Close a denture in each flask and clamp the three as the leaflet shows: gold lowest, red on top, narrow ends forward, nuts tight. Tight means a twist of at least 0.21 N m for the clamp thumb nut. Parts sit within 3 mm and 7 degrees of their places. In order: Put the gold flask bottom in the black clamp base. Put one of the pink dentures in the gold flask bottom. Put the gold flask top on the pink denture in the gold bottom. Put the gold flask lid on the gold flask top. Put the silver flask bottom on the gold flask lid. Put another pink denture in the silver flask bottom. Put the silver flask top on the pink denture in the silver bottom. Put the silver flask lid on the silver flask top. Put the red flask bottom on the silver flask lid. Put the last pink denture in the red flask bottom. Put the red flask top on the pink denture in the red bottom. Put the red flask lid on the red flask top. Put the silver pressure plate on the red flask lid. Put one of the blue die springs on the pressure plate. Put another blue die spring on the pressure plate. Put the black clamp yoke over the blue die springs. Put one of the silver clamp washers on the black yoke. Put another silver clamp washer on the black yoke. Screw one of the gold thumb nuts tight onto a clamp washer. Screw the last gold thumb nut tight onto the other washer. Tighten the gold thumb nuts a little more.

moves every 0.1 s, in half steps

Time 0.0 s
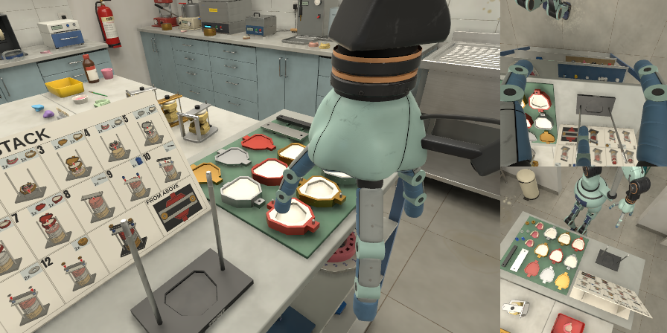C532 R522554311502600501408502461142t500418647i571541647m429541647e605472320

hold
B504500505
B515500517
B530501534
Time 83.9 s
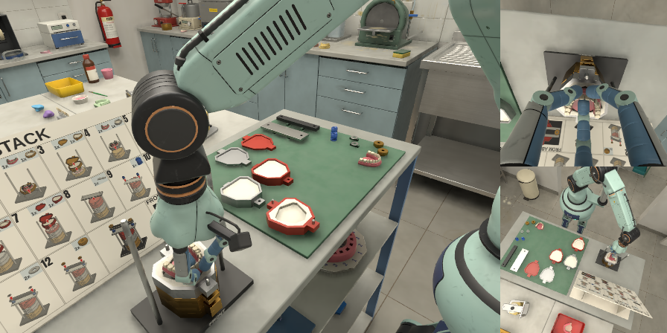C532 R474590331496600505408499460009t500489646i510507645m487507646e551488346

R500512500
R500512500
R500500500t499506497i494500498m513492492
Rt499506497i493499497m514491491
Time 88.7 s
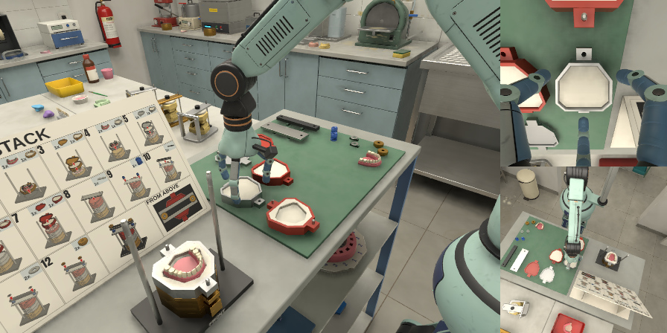C532 R488605403500600500405500468100t500442647i550529647m450529647e554490378

R500520500
R500512500
R502506500
hold
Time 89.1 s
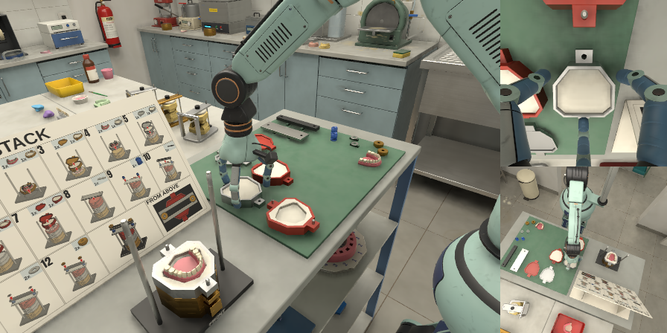C532 R488607403500600500405500468100t500442647i550529647m450529647e553492378

R500500500
hold
Rt500507500i495497500m505498500
Rt500513500i490494500m510495500
Ri490494500m510494500
Ri490494500m510494500
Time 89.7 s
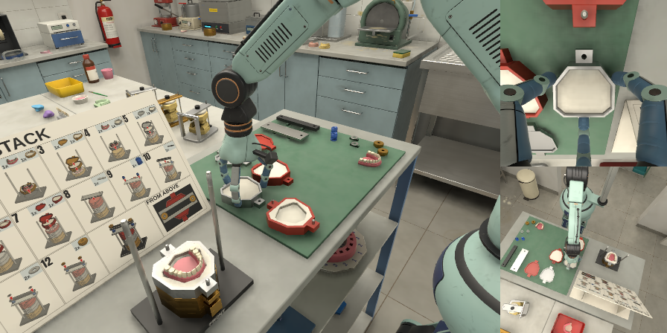C532 R488607403500600500405500468085t500450647i544525647m456526647e553492378

Rt500498499i494497499m505497499
Rt500509499i482490497m518490497
Rt500519496i471483492m529483492
R500500500t500524496i468483491m532482491
hold
Rt500522496
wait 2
R500492500
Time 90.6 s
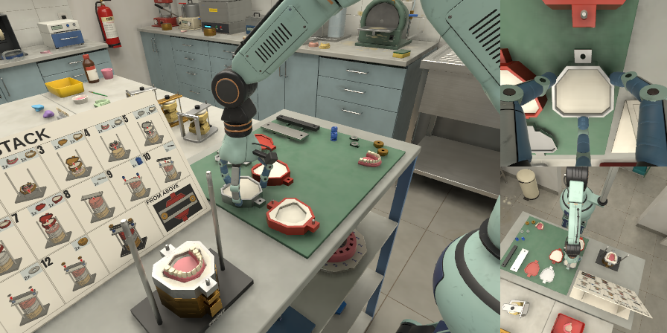C532 R488607403500600500405500468082t500450646i542523647m457524647e553492378

R500480500
R499464496
R497450492
R495432479
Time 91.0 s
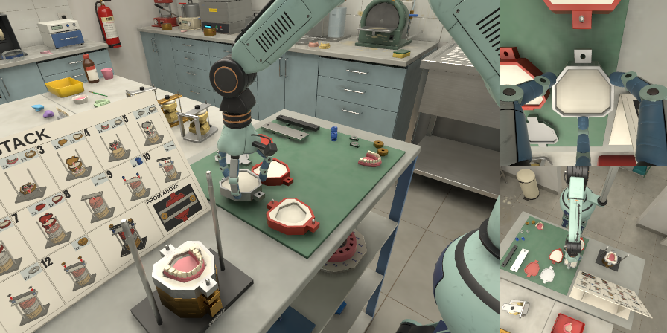C532 R488600402500600500405500468082t500450646i542523647m457524647e556489377

R492422467
R489416456
R488414452
R486416448
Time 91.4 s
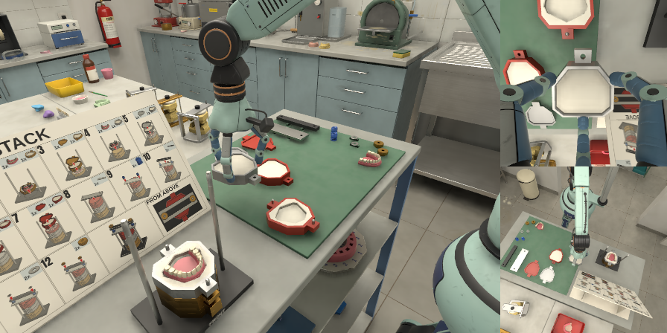C532 R486583394500600500405500468082t500450646i542523647m457524647e561483371

R485414446
R483414443
R483414443
R481414443
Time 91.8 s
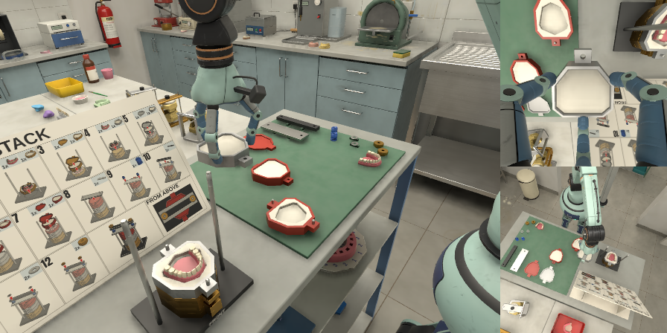C532 R482564381500600500405500468082t500450646i542523647m457524647e565479366

R479414443
R479422439
R478434433500502500500
R476452420
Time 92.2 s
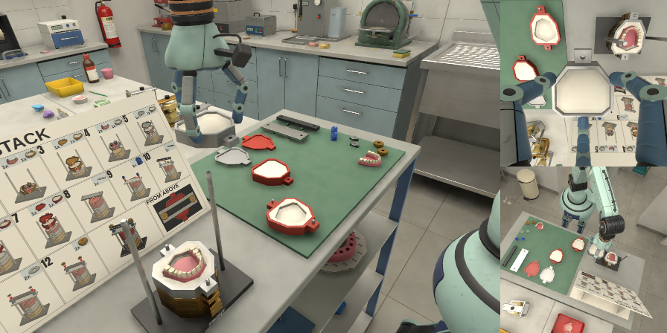C532 R478547368500600501405500469082t500450646i542523647m457524647e564479361

R473474408
R472490402
R472498402
R475514406
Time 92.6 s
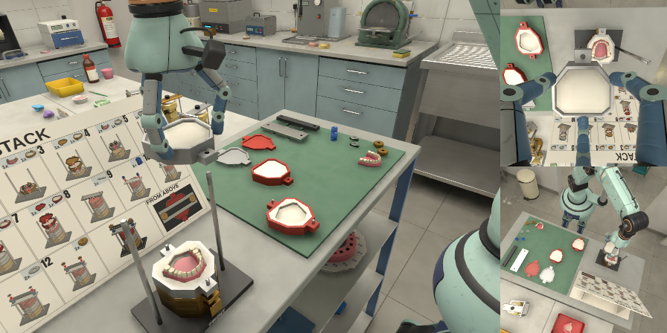C532 R472544347500600501405500469082t500450646i542523647m457524647e558482354

R480534417
R487564446m531482491
R495590477
R500604496
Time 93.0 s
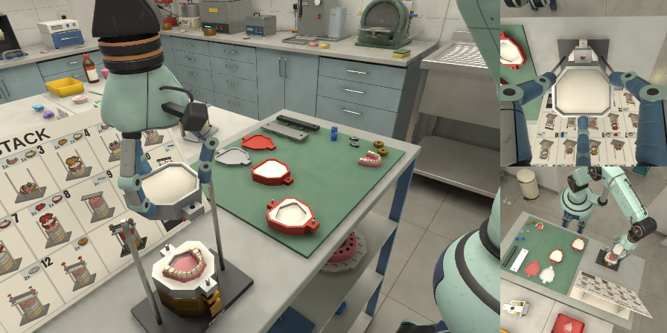C532 R469557334500600501405500469082t500450646i542523647m457524647e554486349

R502602500
R502592500
R500576500
R500556502
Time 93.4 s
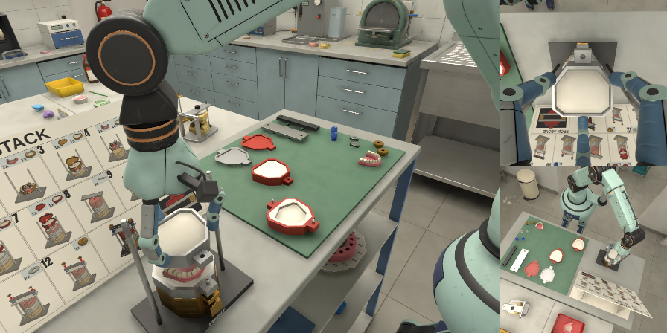C532 R469577334500600501405500469082t500450646i542523647m457524647e550488349

R500538502
R500522500
R500512500
R500506500
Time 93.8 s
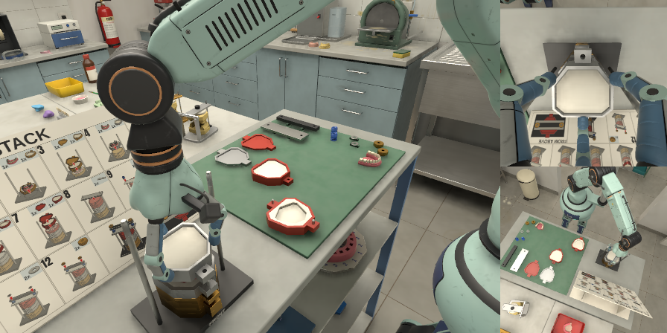C532 R469584335500600500405500469082t500450646i542523647m457524647e549490349

hold
hold
hold
R502500500
R504502500
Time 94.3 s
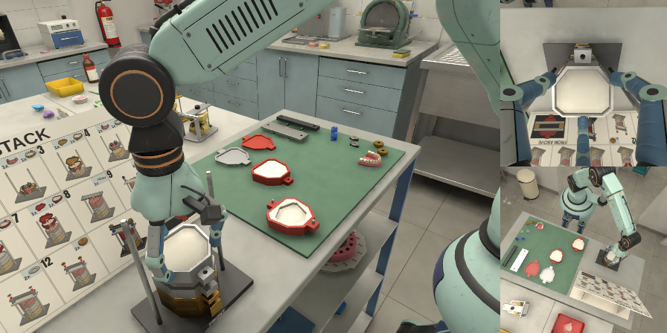C532 R469584335500600500405500469082t500450646i542523647m457524647e549490349

R502504502
R500508500
R500510500
R500510500
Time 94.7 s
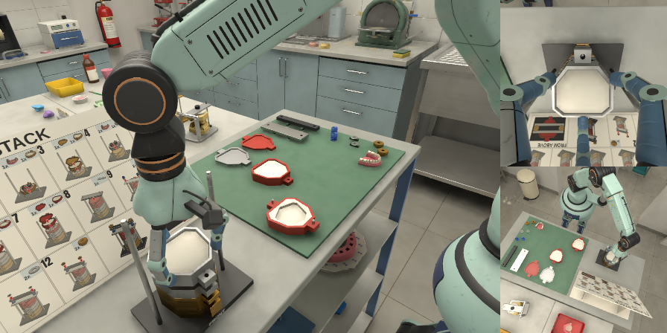C532 R469586335500600500405500469082t500450646i542523647m457524647e548490349

R500510500
R500510500
R500510500
R500508500
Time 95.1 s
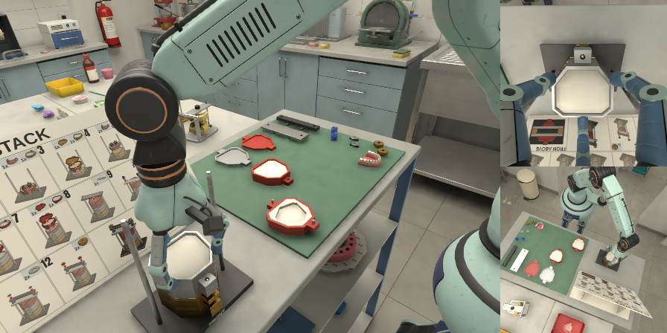C532 R469589335500600500405500469082t500450646i542523647m457524647e547491349

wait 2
Rt500515498i479490496m521487496
R500502500t500503500i495498500m505497500
R500500500t500498500i501501500m499501500
R500498500t500496500i503502500m497502500
R500490500t500494500i507504500m495503500
R500480500t500481499i518511499m484510499
R502462500t500478500i522514500m480513500
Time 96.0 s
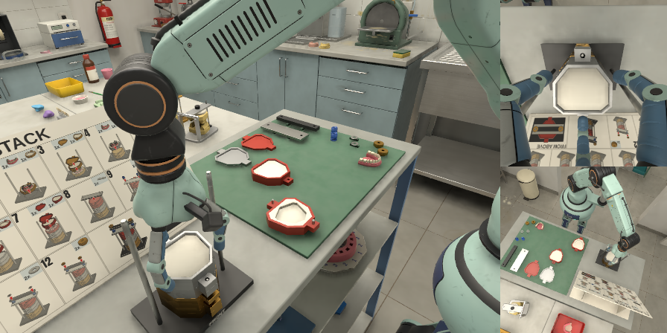C532 R469586335500600500405500469100t500441647i550527647m450528647e548490349

R502444500498500500500t500483500i516511500
R500422500t500492500
R500404500m498501500
R500392500
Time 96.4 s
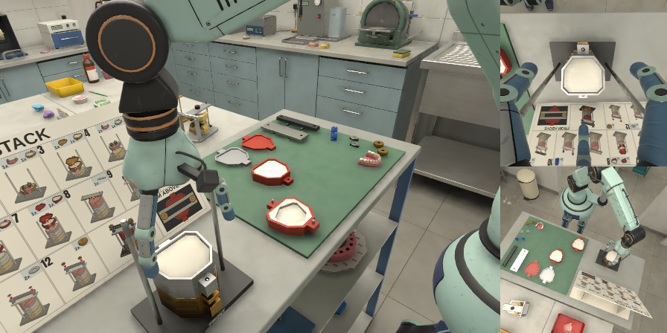C532 R469570335499600499405499469137t500424647i566538647m433538647e553486349

R500394502
R500402516m501500500
R502418534
R504464563
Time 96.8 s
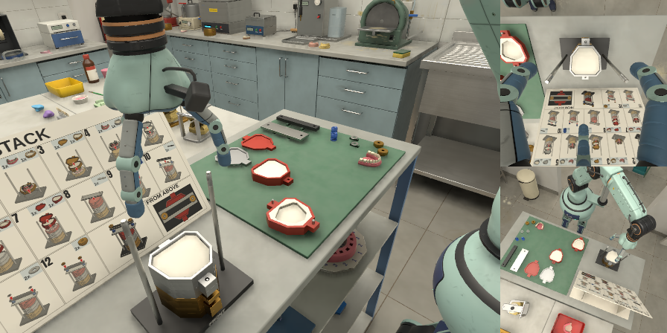C532 R469549338499600499405499469137t500424646i566538647m434538647e556484351

R507512590
R510538600
R510544598
R510544596502500500500
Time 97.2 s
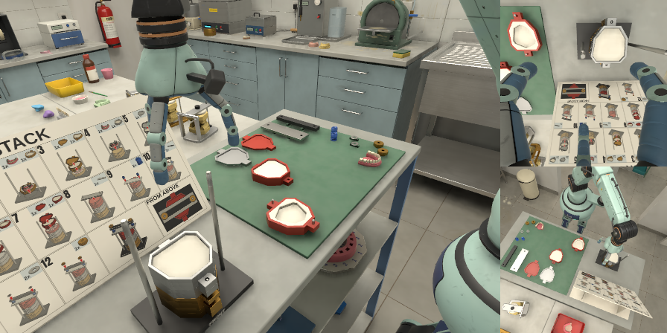C532 R471554359500600499405499469136t500424646i566538647m434538647e558483358

R510542596
R510540598
R510540598
R508540598
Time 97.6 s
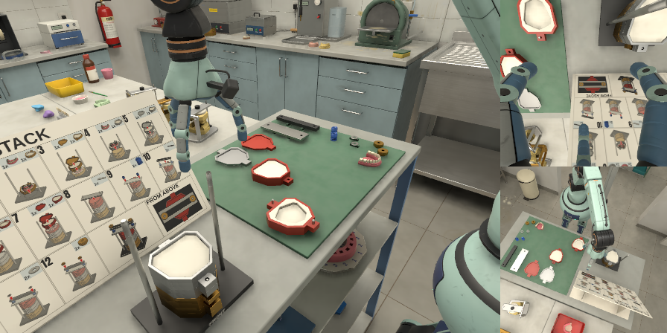C532 R473563380500600499405500469136t500424646i566538647m434538647e558484366

R506542597
R508542596
R510542598
R510544598
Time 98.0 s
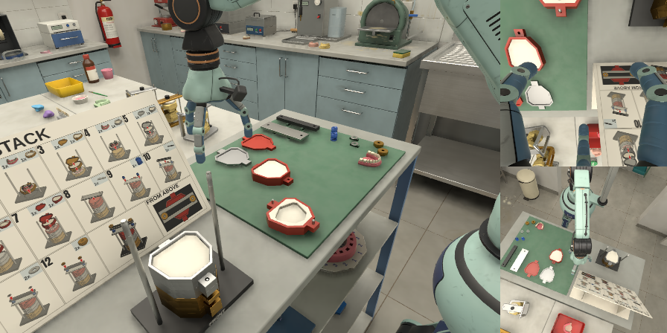C532 R475572402500600499405500469136t500424646i566538647m434538647e555488375

R510544596
R510542598
R510540596
R510540594
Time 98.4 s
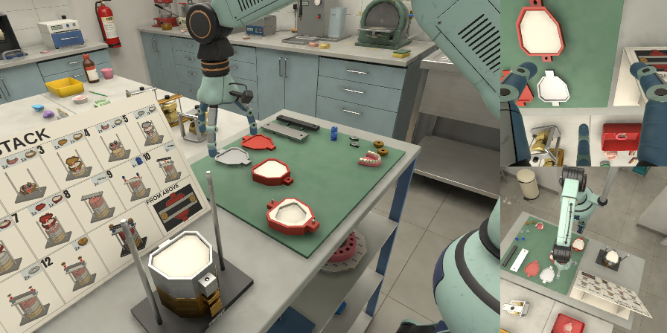C532 R478582423500600499405500469136t500424646i566538647m434538647e552495385

R510544596
R509548592
R507554586
R507560559502498500500
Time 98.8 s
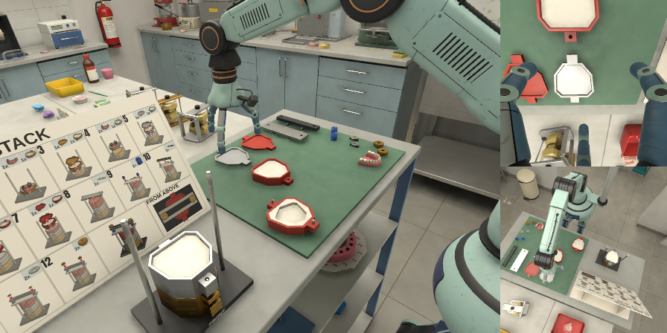C532 R480592443500600499405500469136t500424646i566538647m434538647e548506396

R506562535
R504548517502500500500
R501530504
R500516500
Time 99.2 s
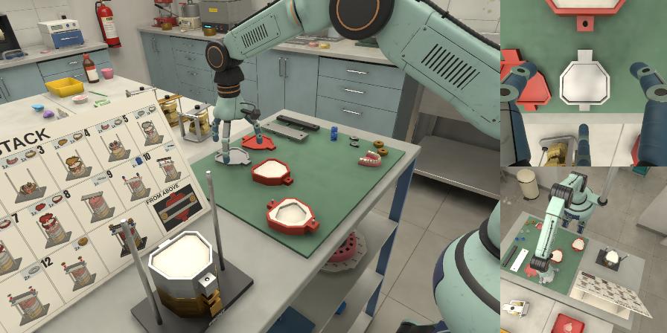C532 R480603448500600500405500468136t500424646i566538647m434538647e547512399

hold
hold
hold
R498512500
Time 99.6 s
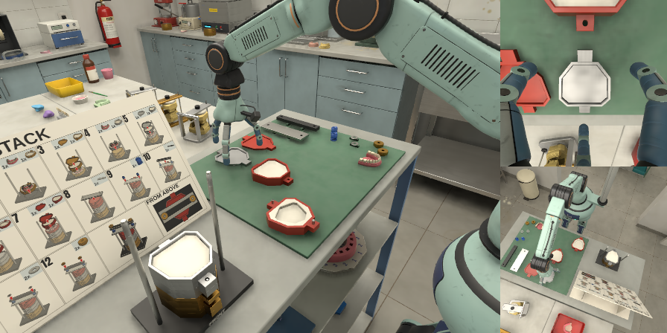C532 R480603448500600500405500468136t500424646i566538647m434538647e547512399

R498524502
R500528500
R500524500
R502520498
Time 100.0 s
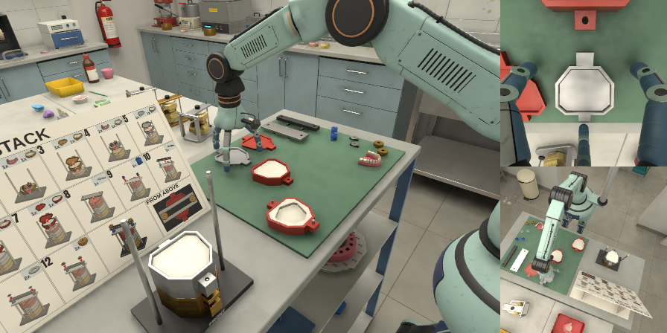C532 R480609448500600500405500468136t500424646i566538647m434538647e546514400

R502516500
R500508500
hold
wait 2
Rt500512500i491494500m510494500
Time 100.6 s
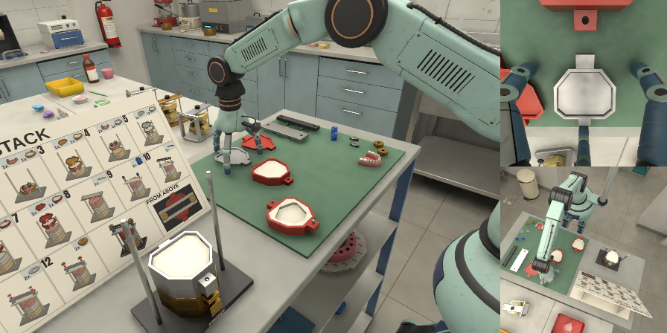C532 R480611448500600500405500468136t500424646i566538647m434538647e545515400

hold
R500498500t500511500i491495500m509494500
Rt500506500i490495500m496502500
Rt500504500i490495500
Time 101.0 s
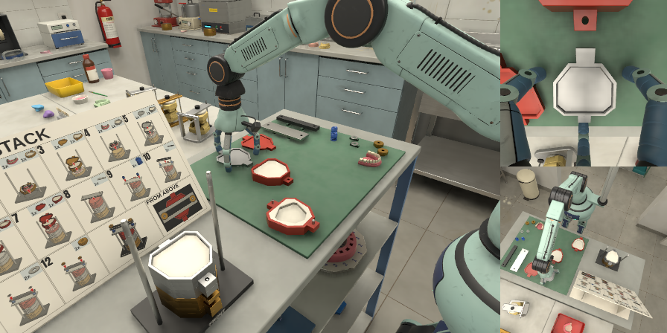C532 R480611448500600500405500468114t500437647i556532647m443533647e545515400

Rt500504500i491494500
Rt500505500i491494500
Rt500507500i490494500
Rt500507500i490494500
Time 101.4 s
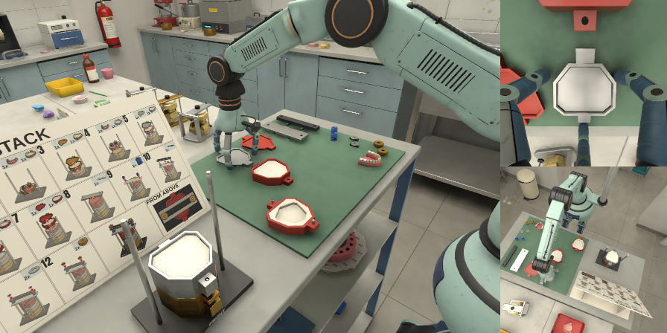C532 R480611448500600500405500468106t500443647i547527647m437536647e545515400

Rt500506500i501501500
Rt500505500
Rt500493500i498499500m501500500
Rt500506500i481489497m519489503
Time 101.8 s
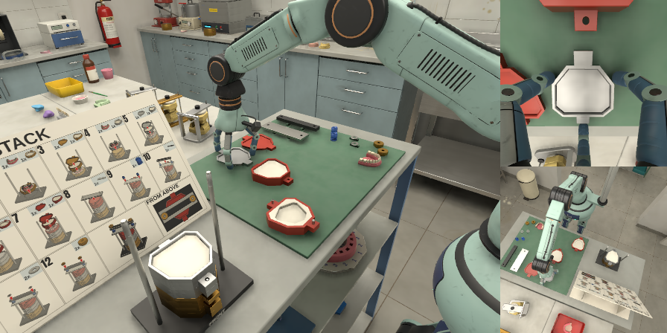C532 R481610448500600500405500468102t500448647i545526647m437536647e545515400

Rt500521497i463479488m538478499
Rt500535493i456474480m549472493
Ri459478481m549473492
hold
Ri459480482
hold
Rt500531493
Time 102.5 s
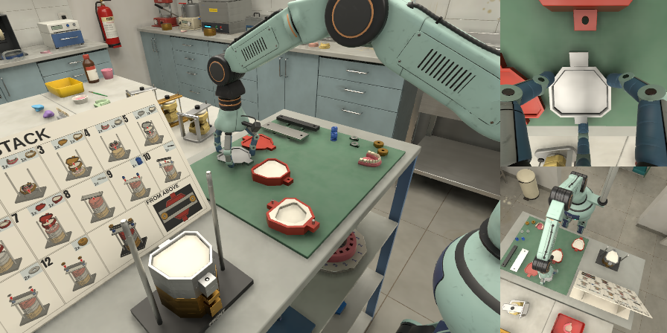C532 R480611448500600500405500468093t500448646i539521646m442533648e545515400

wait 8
R500494500i459481482m548473492
R502484498
R501468494
R500454486
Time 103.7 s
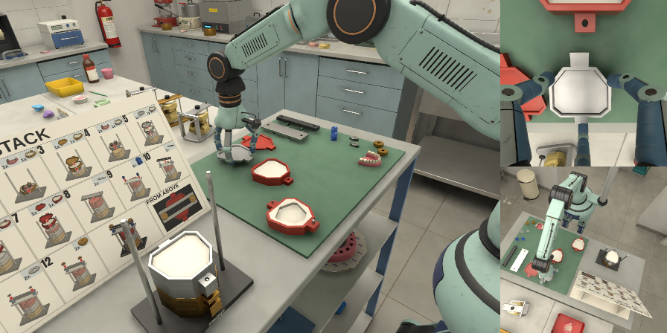C532 R481607447500600500405500468093t500448646i538522646m442533648e546513399

R496442465
R493440443
R489442424
R489444412
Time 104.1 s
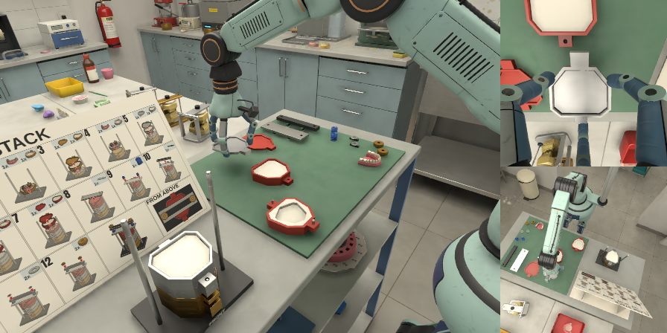C532 R479596438500600500405500468093t500448646i538522646m441533648e549503392

R489448410
R489452412
R489452410
R489452410
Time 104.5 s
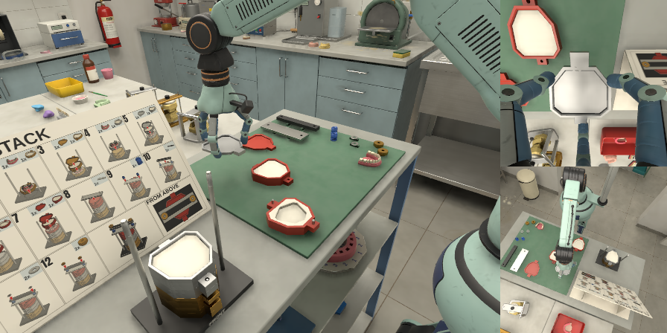C532 R477584416500600501405500468093t500448646i538522646m441533648e552494381

R489452410
R491454410
R491452410500502500500i458481482
R491448408
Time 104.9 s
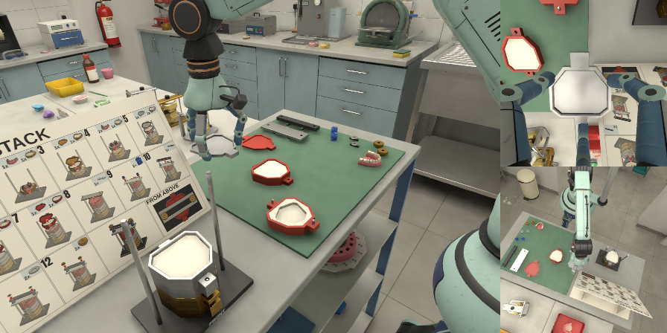C532 R474573396500600501405500469093t500448646i538522646m441533648e555488372

R491450410
R489452410
R489452410
R489450412
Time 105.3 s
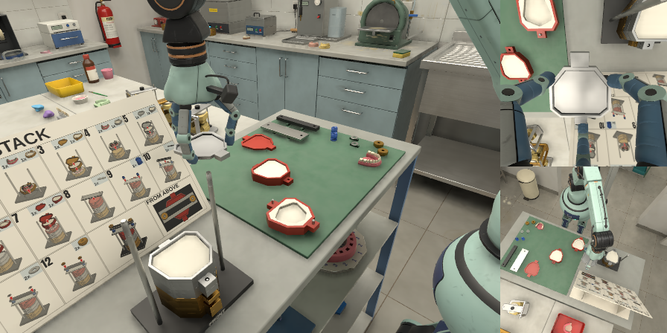C532 R472563376500600501405500469093t500448646i538522646m441533648e557484364

R487448410
R489452410i458481482m549475492
R490456406
R490462406
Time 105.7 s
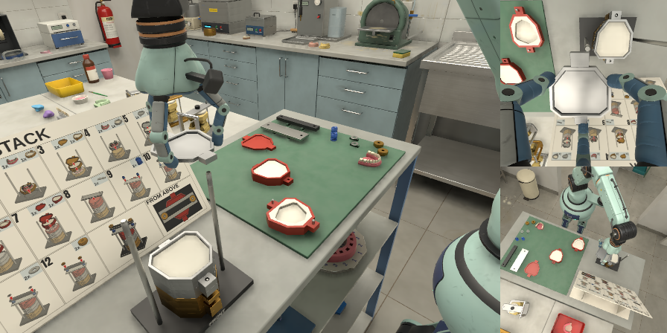C532 R470552356500600501405500469093t500449646i538522646m441533648e557483357

R490478404
R491502408
R493538427
R496572451
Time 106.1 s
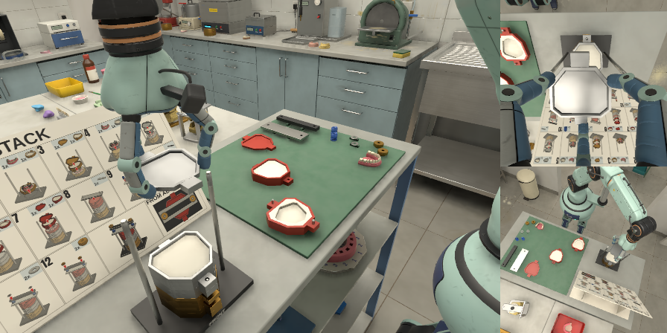C532 R468551338500600501405500469093t500449646i538522646m441533648e554485349

R499592476
R501598492
R500590500
R500576502
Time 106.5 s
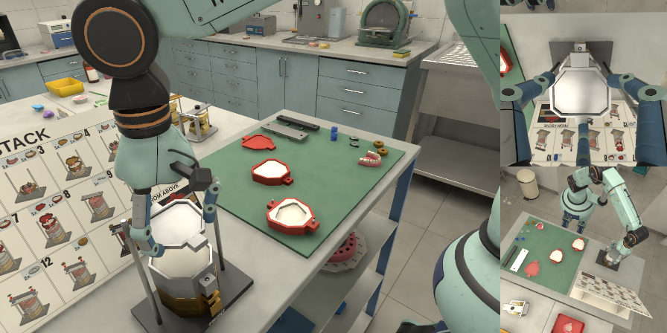C532 R468573333500600501405500469093t500449646i538522646m441533648e550488348

R502558502
R500540500
R500522500
R502514502t500529494i458482482
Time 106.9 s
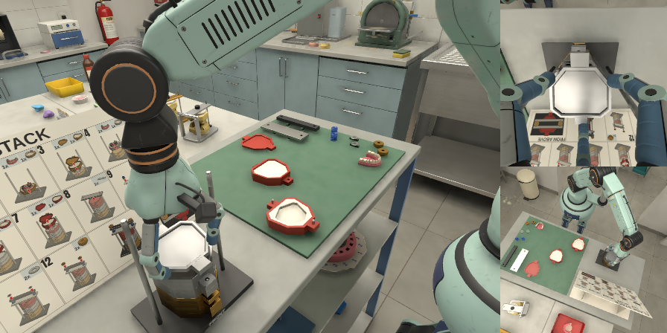C532 R468583334500600501405500469093t500449646i538522646m441533648e548490348

R500506502
R500502500
hold
hold
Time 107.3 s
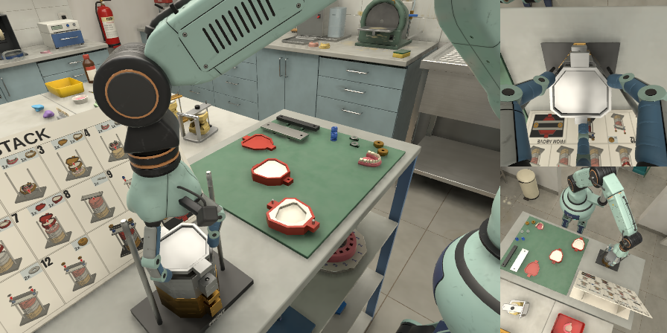C532 R468584334500600501405500469093t500449646i538522646m441533648e548490348

hold
R502502500
R504504499
R502506498
R500508500
